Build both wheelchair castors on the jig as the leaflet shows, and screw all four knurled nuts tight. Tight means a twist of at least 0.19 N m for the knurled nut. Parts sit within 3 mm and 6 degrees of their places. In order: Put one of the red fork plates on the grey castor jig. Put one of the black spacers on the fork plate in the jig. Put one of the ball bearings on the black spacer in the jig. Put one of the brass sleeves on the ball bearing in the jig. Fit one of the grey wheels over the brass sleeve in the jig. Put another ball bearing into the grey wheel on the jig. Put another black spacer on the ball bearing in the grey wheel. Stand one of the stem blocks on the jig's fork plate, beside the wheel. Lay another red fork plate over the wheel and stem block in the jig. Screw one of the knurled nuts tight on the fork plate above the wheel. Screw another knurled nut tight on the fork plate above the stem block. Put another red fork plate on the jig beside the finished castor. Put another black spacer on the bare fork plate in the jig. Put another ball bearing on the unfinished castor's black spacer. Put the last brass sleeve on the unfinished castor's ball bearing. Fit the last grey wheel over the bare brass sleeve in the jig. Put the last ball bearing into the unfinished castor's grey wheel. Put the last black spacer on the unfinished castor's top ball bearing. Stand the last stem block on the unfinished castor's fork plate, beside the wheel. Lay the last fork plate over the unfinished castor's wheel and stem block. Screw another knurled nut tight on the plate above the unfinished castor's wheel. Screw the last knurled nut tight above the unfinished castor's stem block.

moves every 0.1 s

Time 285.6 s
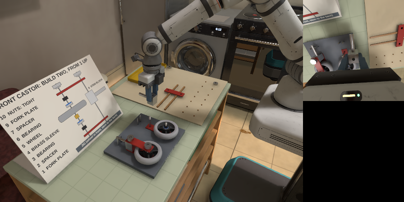C537 R501633431501600501557499582029e582529438

R491508460499490500500
R495509471500495501500
R497508482
R499505492
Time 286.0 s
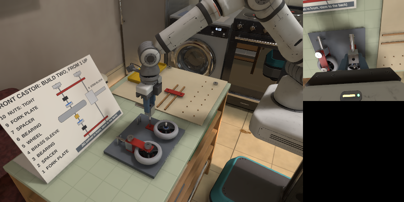C537 R499637420500600501551499586029e580532432

hold
hold
hold
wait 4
R501500500
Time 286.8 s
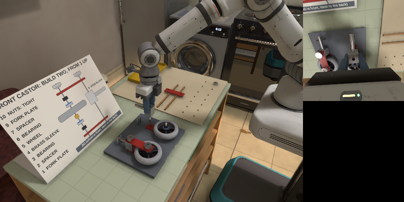C537 R499637420500600501551499586029e579533431

R502502499
R502503499
R501504500
R500504500
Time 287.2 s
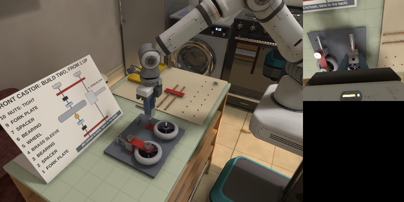C537 R499638420500600501551499586029e579533431

R500505500
R500504500
R501504500
R501504500
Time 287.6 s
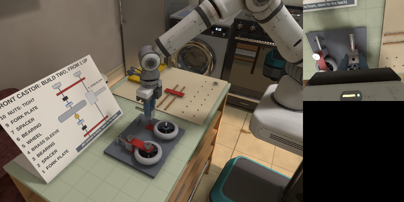C537 R499640420500600501551500586029e578533431

hold
hold
hold
R501504500
R501513500
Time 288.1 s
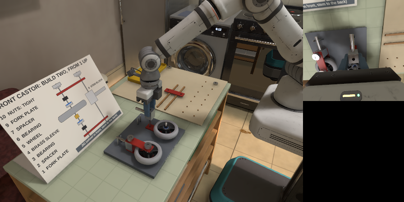C537 R499641420500600501551500586029e578534431

R501521500
R501524500
R501522500
R501518500
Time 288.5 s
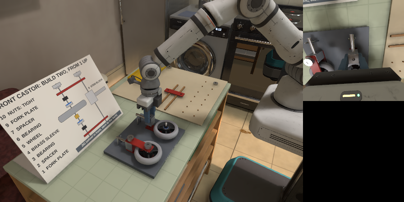C537 R499650420500600501551500586029e575538431

R501512500
hold
R501501500
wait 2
R501500500500500499515
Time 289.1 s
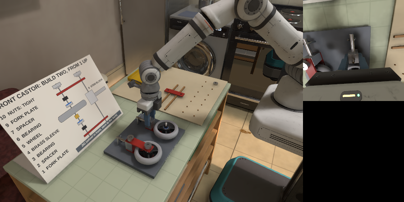C537 R499653420500600501551500586029e574539430

R501500500500500499513
hold
hold
R500500500
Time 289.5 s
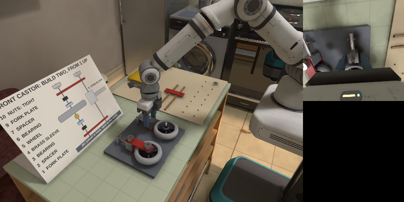C537 R499654420501600501551499586042e573540430

hold
R500492500
R500478500
R503467507
R508464520
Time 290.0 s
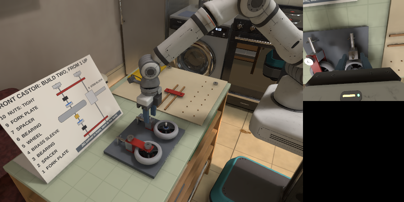C537 R500646421500600501551499586042e576536431

R515472533
R521486541
R524500545500500500505
R523507547
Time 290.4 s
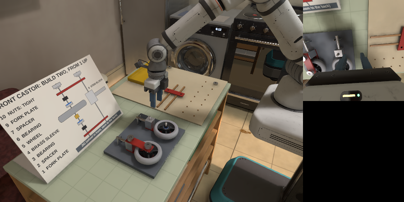C537 R507640436500600500551500586043e583528439

R522509549
R522509548500500500497
R522509548
R524509548
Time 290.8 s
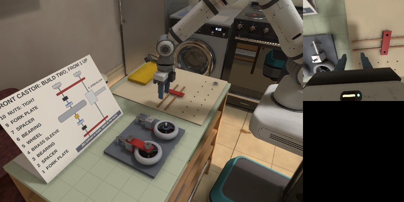C537 R516643456500600500551500586044e587525449

R524509548
R524508547
R522508544
R519510538
